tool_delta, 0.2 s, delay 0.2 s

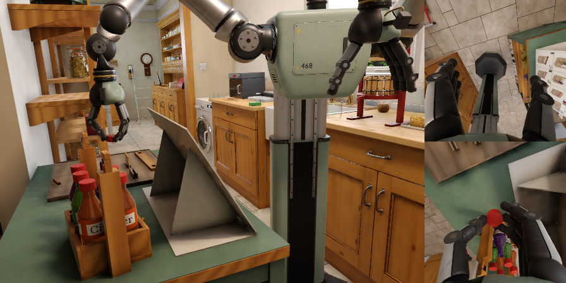R -289 170 856, 0 100 -1, 99 0 14, 24, tips 0 -23 144, 23 18 150, 0 19 148, -23 11 147. L 322 52 656, 0 100 0, -100 0 -3, 126, tips 0 76 145, 23 -74 147, 0 -74 147, -23 -74 147. Base. Camera 1227, -1 23 97, 100 5 0

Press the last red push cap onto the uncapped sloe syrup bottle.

R413504450500500443485t500509497i500500500m500483494r500500500 L499501500500500500500 B500500500
